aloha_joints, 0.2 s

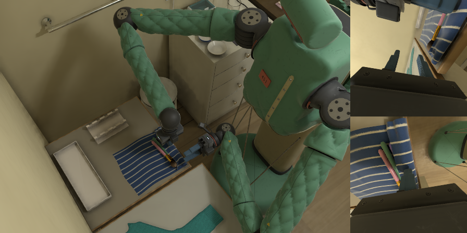R joints 80 50 -102 132 -109 80 -6, 530 -154 838, 0 0 -100, -100 0 0, 0. L joints 56 23 -110 131 -43 -115 3, 516 -41 880, 100 1 -3, -3 0 -100, 47. Torso joints 677. Base. Camera 908 455 2224, -29 -44 -85, -84 55 0
[0.980, 0.401, -1.927, 2.292, -0.753, -2.014, 0.044, 0.43, 1.391, 0.877, -1.786, 2.303, -1.909, 1.389, -0.102, 0.00, 0.677, 0.000, 0.000, 0.000]

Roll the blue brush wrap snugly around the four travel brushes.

[0.982, 0.401, -1.925, 2.295, -0.751, -2.015, 0.041, 0.43, 1.406, 0.873, -1.808, 2.300, -1.908, 1.375, -0.099, 0.01, 0.675, 0.000, 0.000, 0.000]
